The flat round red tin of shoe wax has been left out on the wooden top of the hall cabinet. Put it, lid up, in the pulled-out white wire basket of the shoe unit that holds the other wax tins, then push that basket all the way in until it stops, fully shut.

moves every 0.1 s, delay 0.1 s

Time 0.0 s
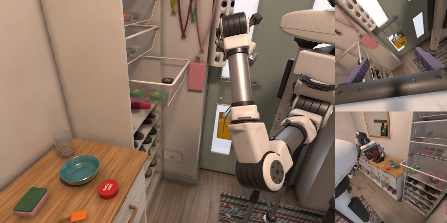C529 R556549443533551579580529448110e551593346

hold
R494505498499496500500
R485512495498489500500
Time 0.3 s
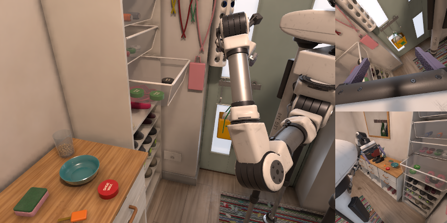C529 R555549443532551580581528449110e551593346

R479517492498484500500
R476519490497482500500
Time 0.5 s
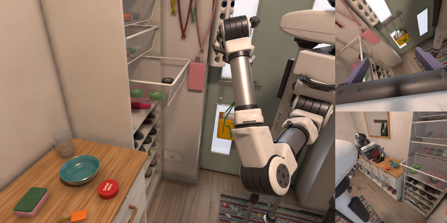C529 R551553441522552582587528459110e555595342

R475520490496481500500
R475520490496481500500
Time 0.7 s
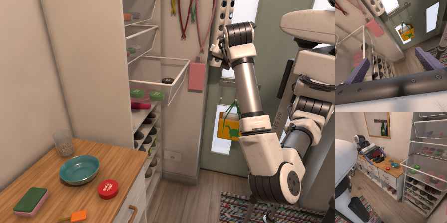C529 R545557439511555583592526471110e560596339

R474520490497481499500
R475520490497481499500
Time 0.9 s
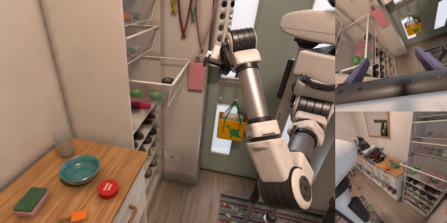C529 R540562437500557582595525483110e564597335

R475519490497480498500
R476519489497481498500
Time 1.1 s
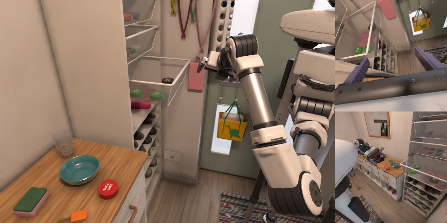C529 R534566435488559580597523497110e568598333

R475519489497481498500
R475520489497481498500
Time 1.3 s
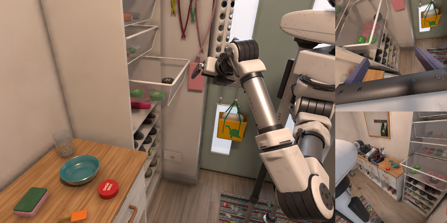C529 R529570432478561576597522510110e572598331

R476520489498481498500
R477520488498481498500
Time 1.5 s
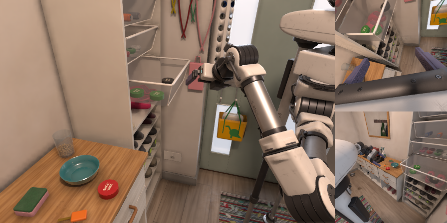C529 R525574431471562573596521520110e573597330

R476519488498481497500
R476519488498481497500
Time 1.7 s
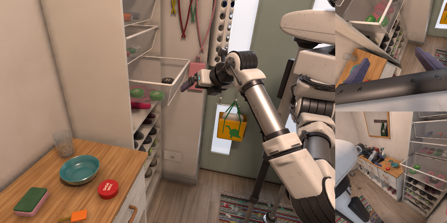C529 R519579428461564566591518537110e577597327

R477519487499481497500
R478519487499481497500
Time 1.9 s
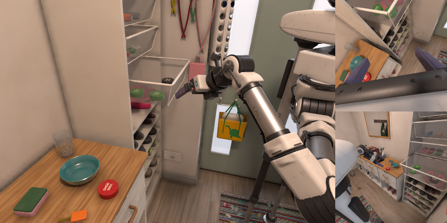C529 R513583425453566559585517549110e579595326

R477518487499481497500e501495499
R477518487500481496500e499496500
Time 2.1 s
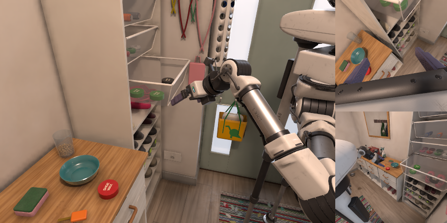C529 R510586423448567553580516558110e580595326

R478519486500481496500e498497500
R478519486500481497500
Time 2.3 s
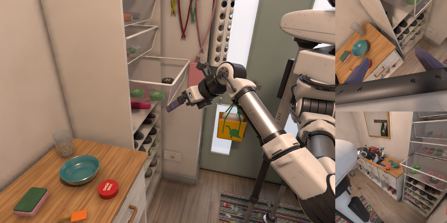C529 R504592419443569543569513571110e579594326

R478518486501481497500
R479518486501481496500
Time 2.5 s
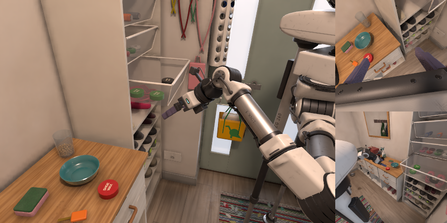C529 R499596416439571535558511580110e578593327

R479518486501481496500
R479518487501481497500
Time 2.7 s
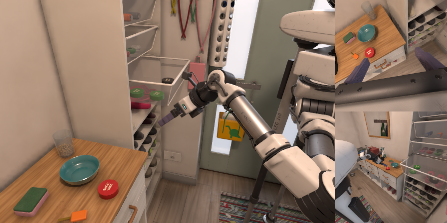C529 R494600413437572527547508588110e576592327

R479518486502481497500
R480518486502481497500
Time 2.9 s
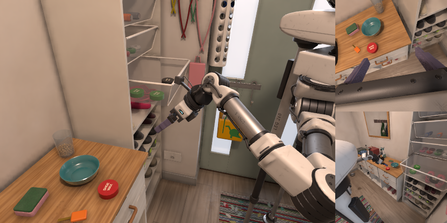C529 R490604410435574519534506594110e574592328

R480518486502481497500
R480518486503481498500
